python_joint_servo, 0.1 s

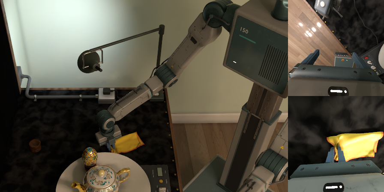R joints 11 22 66 24 -87 -77, 484 -448 14, -13 5 -99, -92 37 14, 10. L joints 43 0 59 0 -102 0, 724 240 236, 0 0 -100, 0 -100 0, 110. Torso joints 937. Camera 1374 432 1543, -57 -45 -69, -66 75 6
right.servo_j([0.196, 0.389, 1.154, 0.419, -1.512, -1.345])
right.gripper.move(0.010)
left.servo_j([0.752, 0.000, 1.029, -0.001, -1.780, 0.001])
left.gripper.move(0.110)
torso.move(0.937)

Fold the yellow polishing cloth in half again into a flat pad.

right.servo_j([0.194, 0.388, 1.152, 0.419, -1.510, -1.345])
right.gripper.move(0.008)
